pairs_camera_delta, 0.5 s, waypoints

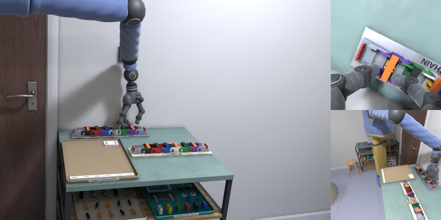R -171 64 1975, 3 94 33, -76 24 -61, 65, tips 0 -22 177, 15 110 166, -15 21 178. Base. Camera 717, 10 -95 -29

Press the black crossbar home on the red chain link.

position x=-2 y=+12 z=+3 grip=+6 thumb thumb_x=+0 thumb_y=+0 thumb_z=+0 index index_x=+0 index_y=+13 index_z=-8 middle middle_x=+0 middle_y=+0 middle_z=+0
